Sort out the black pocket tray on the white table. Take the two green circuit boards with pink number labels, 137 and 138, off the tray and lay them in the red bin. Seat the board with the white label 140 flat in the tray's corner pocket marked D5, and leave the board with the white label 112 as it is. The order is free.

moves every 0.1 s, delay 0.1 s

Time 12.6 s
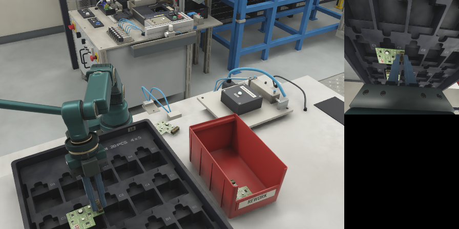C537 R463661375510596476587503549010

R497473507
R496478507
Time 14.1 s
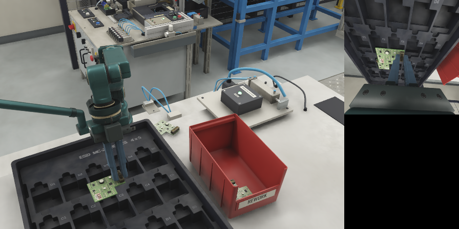C537 R480646387511595471587505550010

R559480532495498498500
R559480533495498498500
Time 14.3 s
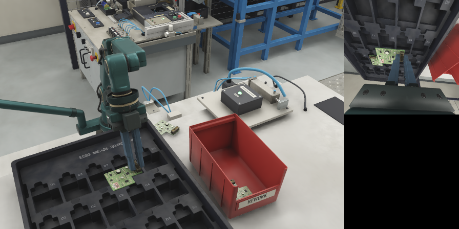C537 R489643392512594468586506550010

R559481534495498498500
R558483534495498498500
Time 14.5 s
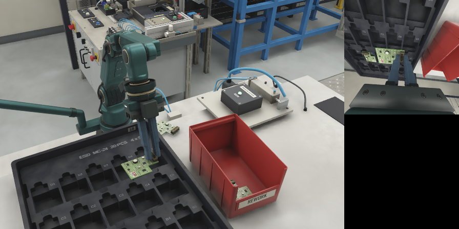C537 R496641396513593466586507551010

R558486534495498498500
R559488535495498498500
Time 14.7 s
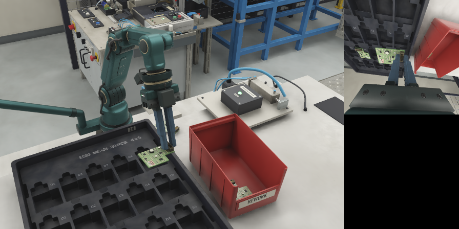C537 R508637403514592463585508552010

R561492535495498498500
R562497536495499498500
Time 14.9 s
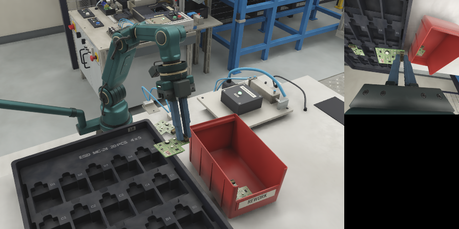C537 R515636407515591461585509552010

R561506534
R558515532499501498500
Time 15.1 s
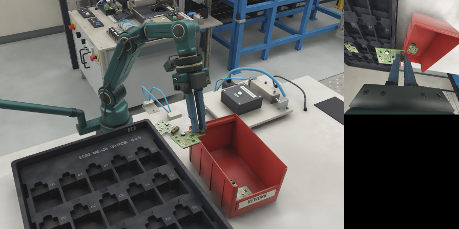C537 R525635413515590458585510552010

R550530527502503499500
R541543521505504500500
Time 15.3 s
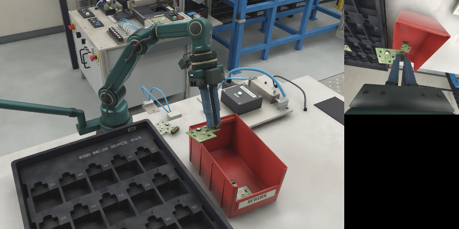C537 R534636418516589457585510552010

R530556513509505501500
R519563505511506501500
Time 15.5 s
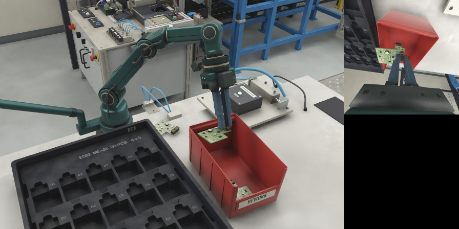C537 R541642422515590458586509550010

R509564498511506501500
R502560494511506502500
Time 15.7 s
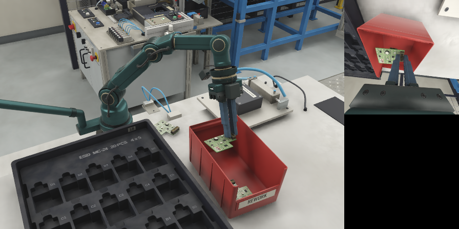C537 R545652423513592463587507548010

R499550493509505502500
R498539492507504501500
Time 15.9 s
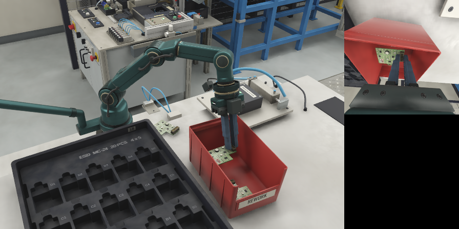C537 R546662422511594468589505545010

R498529494505502501500
R498521495503502501514
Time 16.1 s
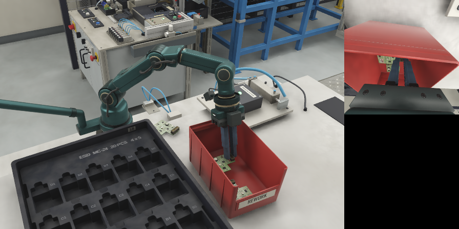C537 R546669421509596472590504543010

R499513497502501501509
hold
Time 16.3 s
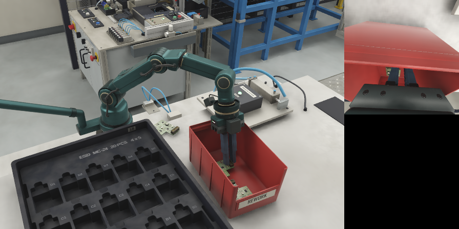C537 R546674419509596475591503542024

hold
hold
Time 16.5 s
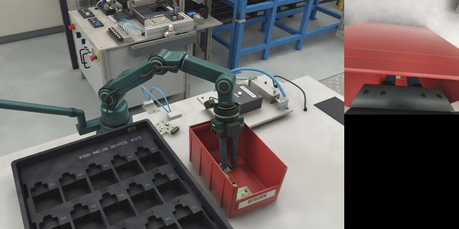C537 R546675419508596475591503542019

hold
R500494501500501499500
R500486503
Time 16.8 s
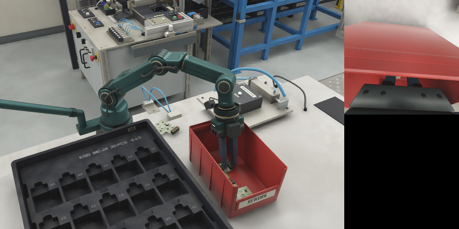C537 R545675419508597475591503542019

R499474505500504498500
R496464507501506497505
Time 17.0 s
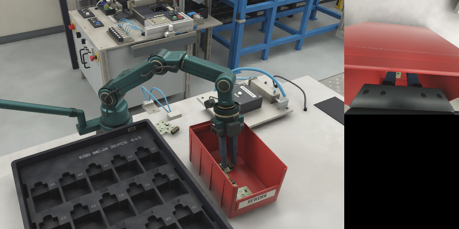C537 R545672420509596475591503541019

R491452510501509495500
R485443514502512495500
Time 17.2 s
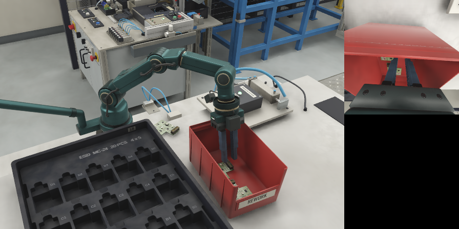C537 R545668420509596475592501539021

R479440519504516495497
R473444523506519495500
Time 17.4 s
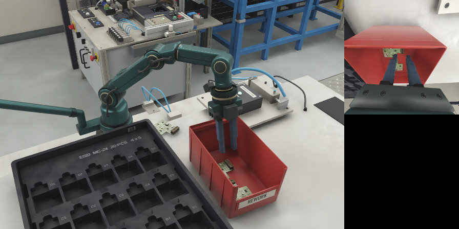C537 R543659422511596475594498534024

R469455527507521496500
R466468531508523498500
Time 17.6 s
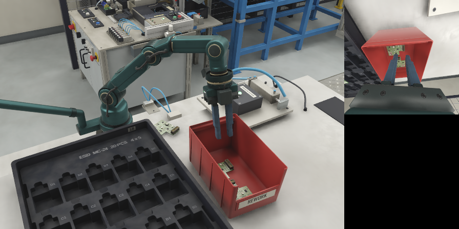C537 R538647426511597477598494521021

R466483533509523499500
R466495533509524500500
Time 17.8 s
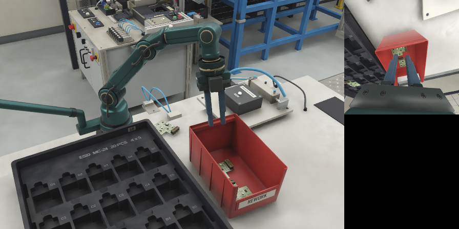C537 R532642430510597480599491508021

R467506534509524501500
R467515535509524501500
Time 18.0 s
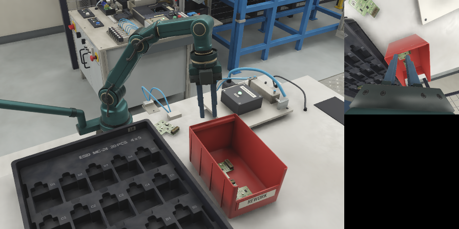C537 R527642435508598484599491495021

R468524535509524502500
R469530534508524502500
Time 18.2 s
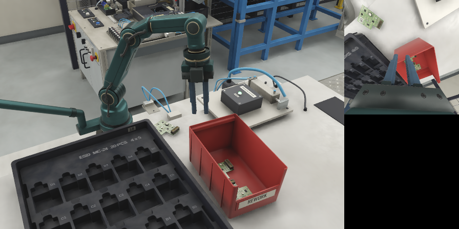C537 R523643438506599487598492485021

R471536533508524502500
R472540532508524503500
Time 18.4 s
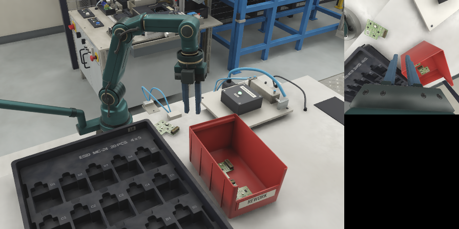C537 R516649444503600491595494468021

R475542529507523503500
R478541526507522503500
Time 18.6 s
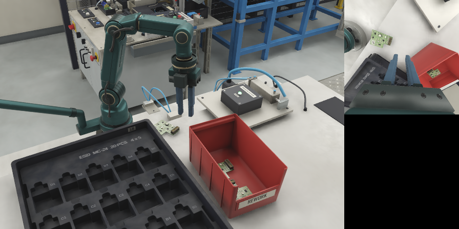C537 R513654448502600494591496459021

R482535520505518502500
R487527515504514502500
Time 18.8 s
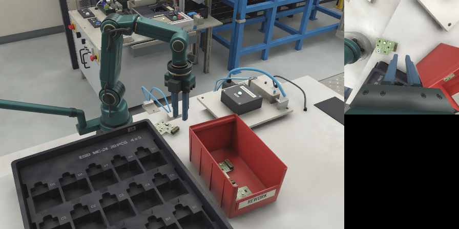C537 R508663453499600498584500446021

R492517509
hold
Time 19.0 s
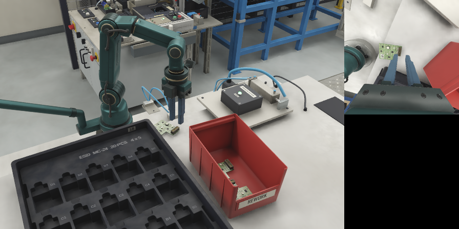C537 R506666454499600500580501440021

hold
hold
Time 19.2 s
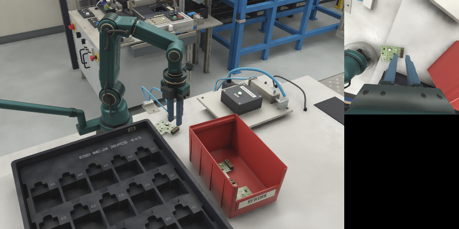C537 R505668455498600501578502438021

hold
R500504499
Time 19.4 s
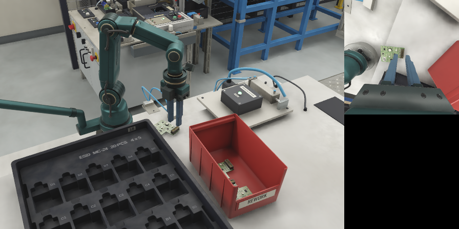C537 R504669456498600501578502438021

R501509499
R501514499
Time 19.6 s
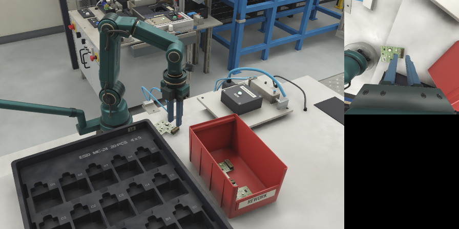C537 R505670455498600501578502438021

R501517499
R500516499
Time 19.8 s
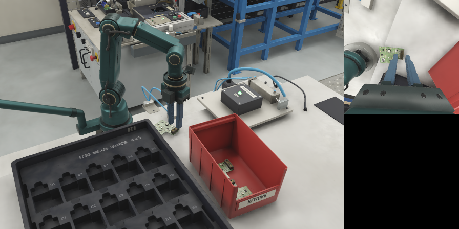C537 R505672455498600501578502438021

R500514499
hold
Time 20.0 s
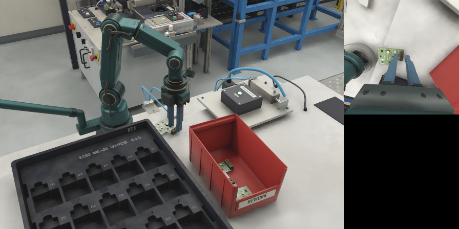C537 R505675455498600501578502438021

hold
hold
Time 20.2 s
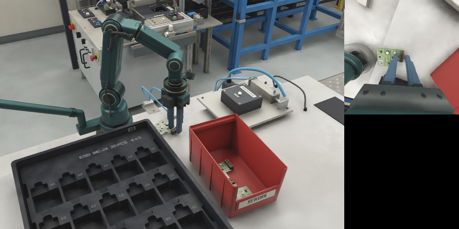C537 R505676455498600501578502438021

R500501500500501500486
hold
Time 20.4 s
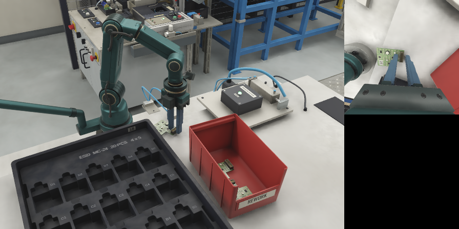C537 R505676455498600501578502438019

hold
hold
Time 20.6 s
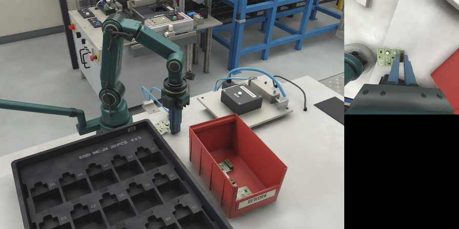C537 R505676455498600501578502437010

R500499500500500500496
R500496500
R500490500
R501481500
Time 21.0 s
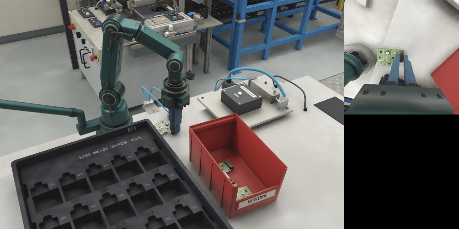C537 R505675455498600501578502437010

R500473500
R500465500
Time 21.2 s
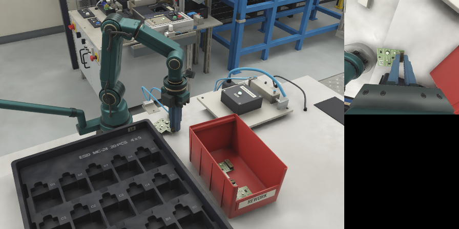C537 R505672455498600501578502437010

R500462500
R500465500
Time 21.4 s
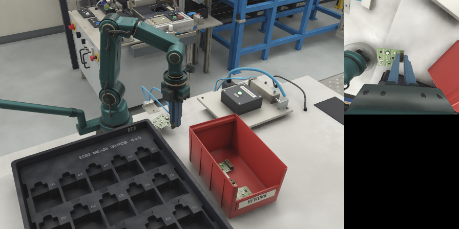C537 R505668455498600501578502437010

R500473500
R500483500
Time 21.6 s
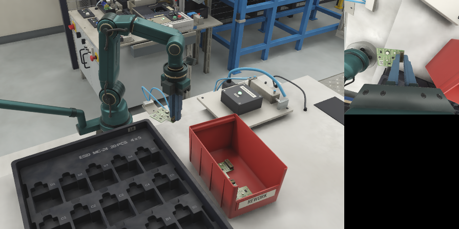C537 R505662455498600501578502437010

hold
hold
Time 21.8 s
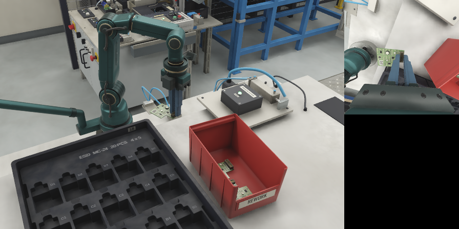C537 R505658455498600501578502437010

hold
hold
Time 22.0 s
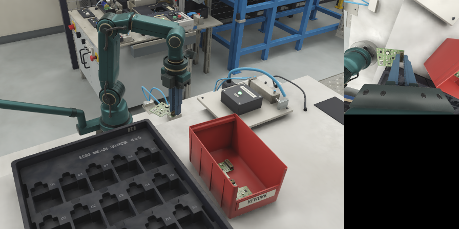C537 R505658455498600501578502437010

R499496500500496500500
R498492498500492500500
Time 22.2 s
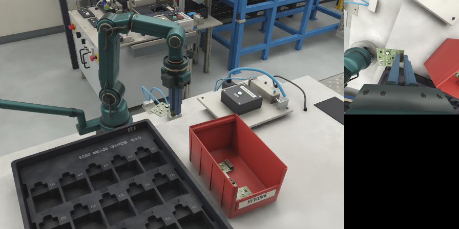C537 R505657455498600501578502438010

R496489495500485499500
R493488490500479500500
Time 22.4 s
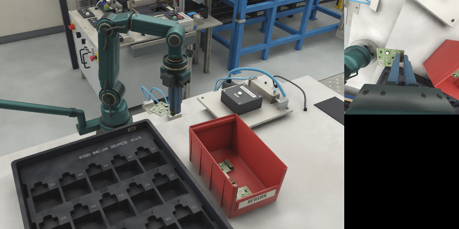C537 R505656455498600501581502441010

R489489485500472500500
R485492481500466500500
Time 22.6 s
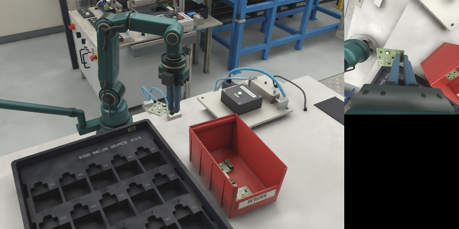C537 R504654453498600501587502452010

R484496479500461500500
R485498478500459500500
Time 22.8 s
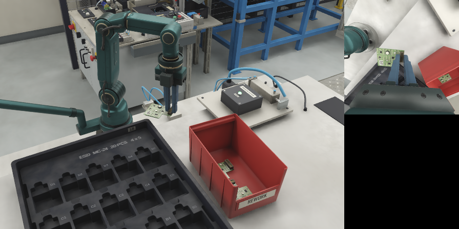C537 R502653450498600501597502474010

R486499479499458501500
R486499479499457500500
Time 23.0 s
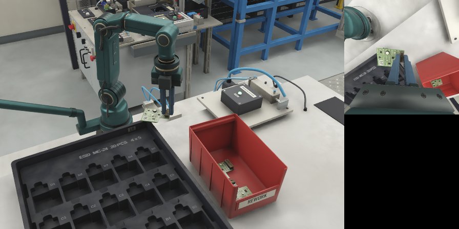C537 R500653448498600501600502497010

R486500480499457500500
R487500481500457500500
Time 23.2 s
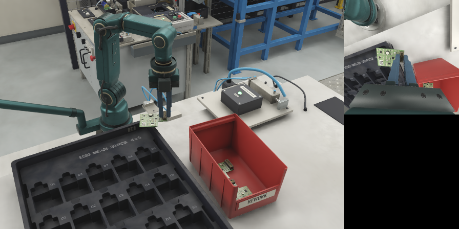C537 R499653446498600500599502515010

R487500482499457500500
R487500482499457501500
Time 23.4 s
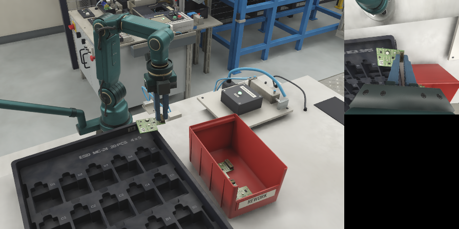C537 R497653444499600500593501537010

R488500482499457500500
R488500482500457501500
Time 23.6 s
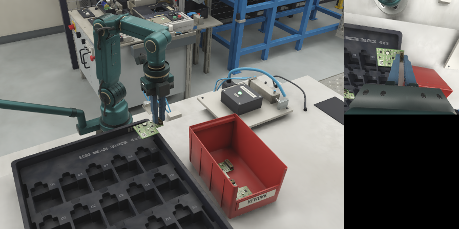C537 R495653442499600499582502558010

R488500482500457500500
R487500481500457500500
